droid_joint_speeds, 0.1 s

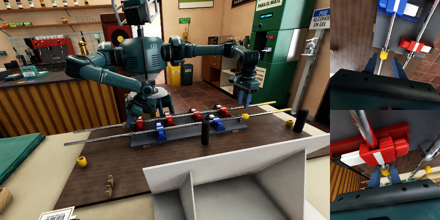R joints 92 14 -116 108 -94 100 5, 353 -137 57, 0 -58 -82, 100 0 1, 25. L joints 86 72 -88 92 -92 87 -69, 455 430 126, 1 1 -100, -100 0 -1, 41. Torso joints 381. Base. Camera 1057 -37 438, -90 13 -43, 17 98 -7

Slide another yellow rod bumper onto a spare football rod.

[-0.02, -0.08, 0.03, -0.06, 0.03, 0.02, 0.02, 1.00, 0.00, 0.00, 0.00, -0.01, 0.00, 0.00, 0.00, 0.63, 0.000, 0.000, 0.000, 0.00]
